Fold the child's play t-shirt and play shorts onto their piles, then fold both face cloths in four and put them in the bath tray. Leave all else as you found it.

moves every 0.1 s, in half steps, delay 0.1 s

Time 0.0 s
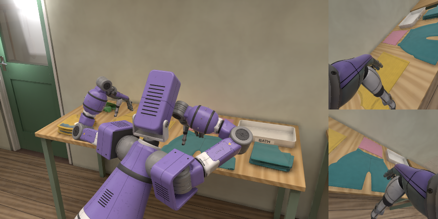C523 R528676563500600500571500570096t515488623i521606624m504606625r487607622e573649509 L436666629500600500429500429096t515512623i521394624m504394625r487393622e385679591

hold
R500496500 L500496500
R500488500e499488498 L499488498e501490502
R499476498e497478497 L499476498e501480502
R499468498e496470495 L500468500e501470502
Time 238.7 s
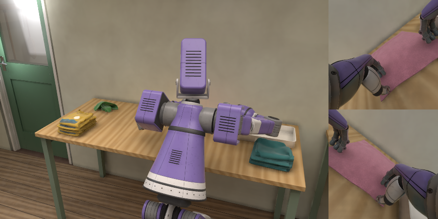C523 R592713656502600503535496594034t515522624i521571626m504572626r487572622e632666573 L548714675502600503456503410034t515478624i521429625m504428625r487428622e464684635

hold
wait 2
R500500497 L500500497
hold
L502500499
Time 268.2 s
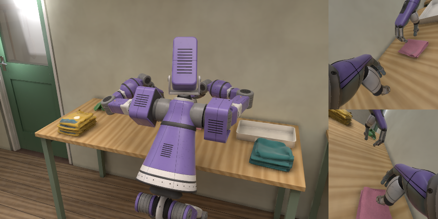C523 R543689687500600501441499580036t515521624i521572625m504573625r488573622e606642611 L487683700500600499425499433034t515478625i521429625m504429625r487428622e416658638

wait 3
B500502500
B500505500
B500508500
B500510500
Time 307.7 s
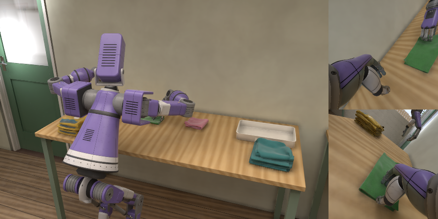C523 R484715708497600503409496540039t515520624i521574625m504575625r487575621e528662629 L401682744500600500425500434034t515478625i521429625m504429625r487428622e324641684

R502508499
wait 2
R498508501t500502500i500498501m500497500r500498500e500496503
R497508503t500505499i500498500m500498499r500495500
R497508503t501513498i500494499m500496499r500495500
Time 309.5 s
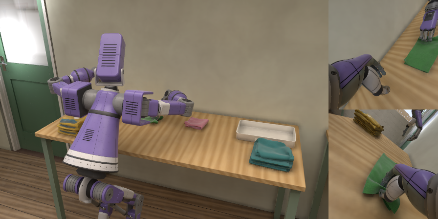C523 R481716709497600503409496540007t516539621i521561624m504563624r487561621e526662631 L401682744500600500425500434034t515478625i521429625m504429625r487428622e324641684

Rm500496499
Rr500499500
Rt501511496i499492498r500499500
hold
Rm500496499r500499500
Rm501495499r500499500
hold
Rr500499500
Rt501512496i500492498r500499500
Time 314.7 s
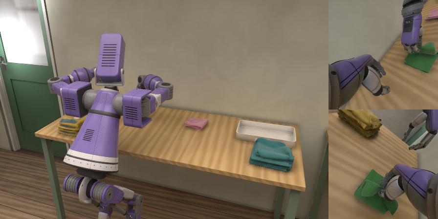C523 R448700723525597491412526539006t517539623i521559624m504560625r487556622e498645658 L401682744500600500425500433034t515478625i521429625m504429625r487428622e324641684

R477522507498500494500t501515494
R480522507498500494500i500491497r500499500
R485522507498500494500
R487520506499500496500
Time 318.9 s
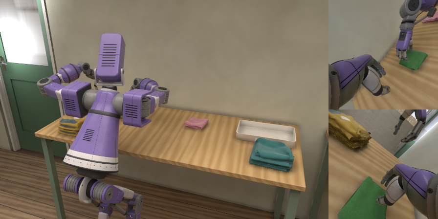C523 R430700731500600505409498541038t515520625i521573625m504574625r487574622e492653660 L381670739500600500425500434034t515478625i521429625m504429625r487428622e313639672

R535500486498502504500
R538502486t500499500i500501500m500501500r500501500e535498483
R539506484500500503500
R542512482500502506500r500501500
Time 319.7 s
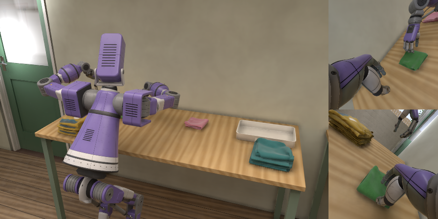C523 R446705725495600505410493543041t515519625i521575626m504575625r487576622e507657651 L382670738500600500425500434034t515478625i521429625m504429625r487428622e313639672

R506530500
R500534500
R497532500
R499528498
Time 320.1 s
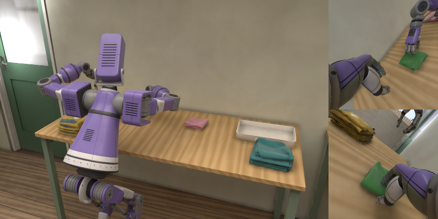C523 R447711725494600504410493543041t515519625i521575626m504575625r487576622e508661650 L381670739500600500425500433034t515478625i521429625m504429625r487428622e313639672

R500524500
R500520500
R500516500
Ri500501500
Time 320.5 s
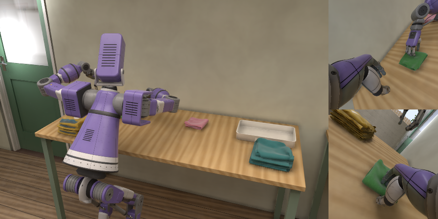C523 R447715725494600505410492543040t515519625i521574625m504574625r487575622e507663650 L381670738500600500425500434034t515478625i521429625m504429625r487428622e313639672

Rm500502501
Ri499502500
hold
Rm499503502
R500512500499500498500t500502500i500499501m500500501r500499500
R500510500502500506500t501506499i500499500r500495500
R500510500506500513500t500503500m500499501r500498500
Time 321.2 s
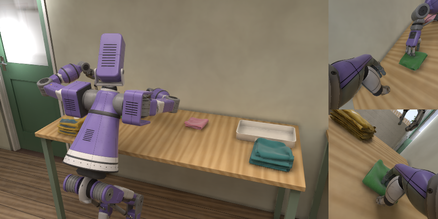C523 R446715725492600506410490543038t515520625i521573625m504573625r487574621e507664650 L381670738500600500425500434034t515478625i521429625m504429625r487428622e313639672

R500510500505500512500t500503499i500499500r500495500e508514488
R498508501504500507500t500507499i500497500m500499500r500496500
R496508501501500504500t500503500i500497501m500497500r500497500
R496508501501500504500t500502501i500497501m500496501r500496500
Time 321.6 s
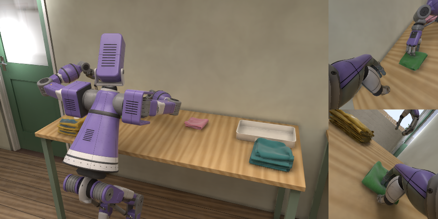C523 R446715725484598510411481542029t515526624i521570625m504570624r487570622e509667647 L381670738500600500425500434034t515478625i521429625m504429625r487428622e313639672

R496508501501500504500t500501501i500497501m500497501
R496508501501500504500t500504499m500500501r500496500
R496508501500500503500t501514496i500494498m500498499r500495500
R494508502500500503500t502521494i500490497m500495499r500495500
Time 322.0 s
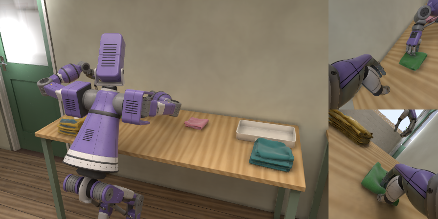C523 R445715725480597512412477542024t515527624i521566625m504566625r487566622e509668647 L382670738500600500425500434034t515478625i521429625m504429625r487428622e313639672

R494508502501500504500t502519494i500490497
R496508501501500504500
R498508501501500504500t500510497i499492498m500497499r500498500
R500508500501500504500
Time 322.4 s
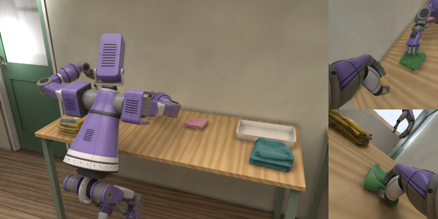C523 R444715726477596513413474542008t517539621i521562624m504563624r487562622e508670646 L381670738500600500425500434034t515478625i521429625m504429625r487428622e313639672

hold
Rt500511497i500491498m500497500r500498500
Rt500511496
Rm500496499
Rt501512496i500490497m500495499r500497500
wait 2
Rt500513495i499490497
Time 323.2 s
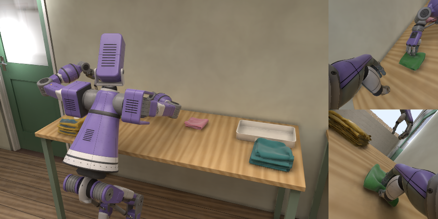C523 R444715726475596514414471542007t517539622i520561625m504561625r487559622e508671646 L381670738500600500425500434034t515478625i521429625m504429625r487428622e313639672

hold
Rm501495499r500498499
hold
Ri500489497
Rt501514495m500495498
Rr500498500
R499504498
R497498500m500495498
R497488500r501498499
R497480500t500515494
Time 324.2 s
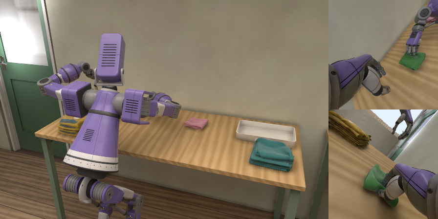C523 R444715726475596514414472542006t517539623i521560625m504561625r487558622e508671646 L382670738500600500425500434034t515478625i521429625m504429625r487428622e313639672

R496474501m501494498
R497468503r500499500
R497468503i499489496
R494470502
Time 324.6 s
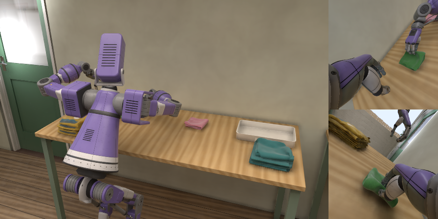C523 R443709726476596513414472542006t517539623i521560625m504560625r488556622e509668647 L381670739500600500425500434034t515478625i521429625m504429625r487428622e313639672

R494474502
R496478501
R498486501e503486503
hold
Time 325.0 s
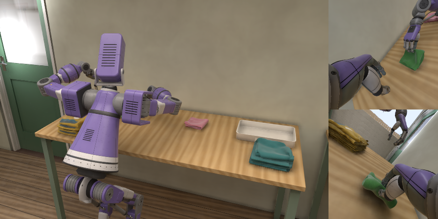C523 R442703727476596513414472542006t517539623i520560625m504560625r488556622e509665648 L381670739500600500425500434034t515478625i521429625m504429625r487428622e313639672

R500500500
hold
hold
R504484499501502502500
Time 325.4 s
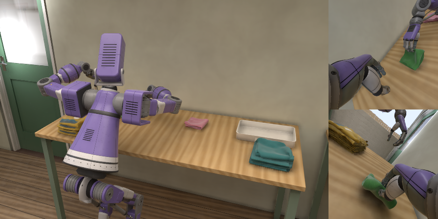C523 R442703727476596513414472542006t517539623i520560625m504560625r488556622e509664648 L381670739500600500425500434034t515478625i521429625m504429625r487428622e313639672

R510466499501506502500
R514458498500508503500
R514456498500508503500
R515458495500510503500
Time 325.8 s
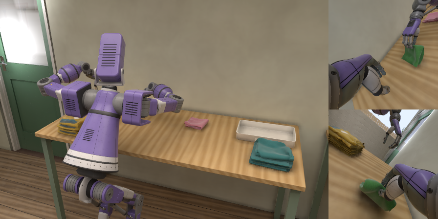C523 R444695727475596515416471546006t517539623i520560625m504560625r488556622e512661647 L382670738500600500425500434034t515478625i521429625m504429625r487428622e313639672

R519458494500512503500
R522468495500512503500
R526474496500514503500e526480481
R532480494501516502500
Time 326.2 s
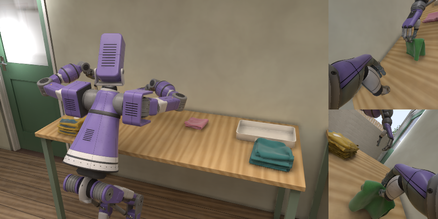C523 R448687726474595517421469553006t516539623i520560625m504560625r488556622e517658644 L381670738500600500425500434034t515478625i521429625m504429625r487428622e313639672

R536480490500516500500
R541480486500518500500
R545480485500522500500
R554482483500524500500
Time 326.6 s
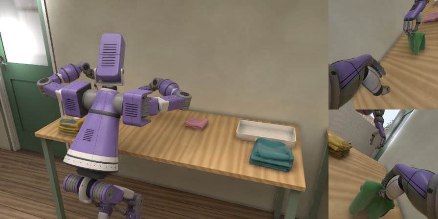C523 R457683723477595521429469563006t516539623i520560625m504561625r488556622e523654638 L381670739500600500425500434034t515478625i521429625m504429625r487428622e313639672

R560482480500524500500
R564482479500524500500e535476452
R567482479500526500500
R571484478497526500500i500489496
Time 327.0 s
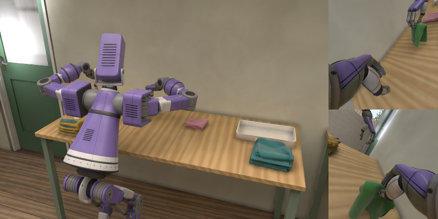C523 R470679719481595525442469575006t515539623i520560625m504561625r488556622e531650628 L382670739500600500425500434034t515478625i521429625m504429625r487428622e313639672

R573486477497528500500
R571490478500528500500
R573492477500526500500
R573496474500526500500
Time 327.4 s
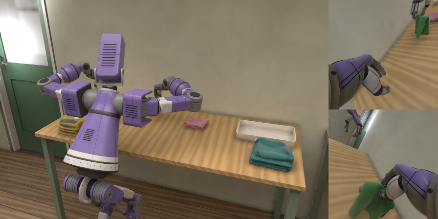C523 R487676715487595528460469586006t515539623i521560625m504561625r488556622e537647617 L381670739500600500425500434034t515478625i521429625m504429625r487428622e313639672

R571498476500526500500
R570500477499524498500e514490451
R570502477499524498500e510490457
R568500475500524500500e509494455
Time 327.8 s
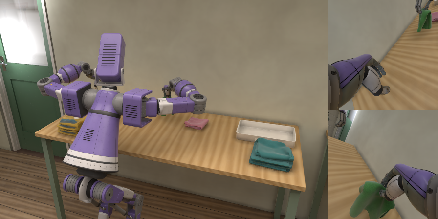C523 R503676709492595530477469592006t514539623i521560625m504561625r488556622e541646605 L381670739500600500425500434034t515478625i521429625m504429625r487428622e313639672

R570500474500524500500
R567498474500522500500
R567498474500522500500
R566500475499522498500
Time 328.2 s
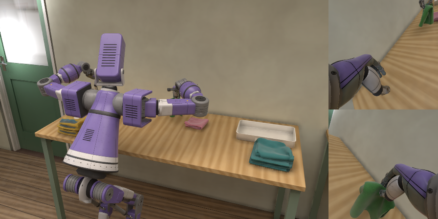C523 R518676704497595531494469595006t514539623i521560625m504561625r488556622e542645596 L381670739500600500425500434034t515478625i521429625m504429625r487428622e313639672

R566500475499520498500
R566498475500520500500
R564498476500520500500
R563500478500520500500
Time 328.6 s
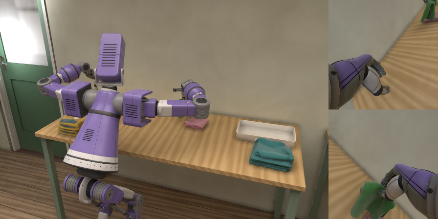C523 R533675698502595531508469595006t514539623i521560625m505561625r488556622e543645588 L382670739500600500425500434034t515478625i521429625m504429625r487428622e313639672

R560500477500518500500
R558502479499516498500
R557502480499516498500
R551502483502516499500
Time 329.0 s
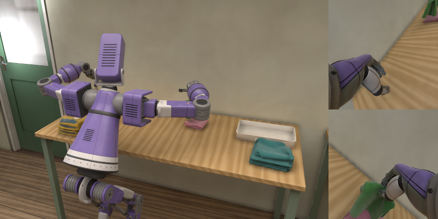C523 R546676694507595530521470593006t514539623i521560625m505561625r488556622e543644582 L381670738500600500425500434034t515478625i521429625m504429625r487428622e313639672

R548500482502514499500
R547500484500514500500
R547500484500512500500
R542500485500510500500
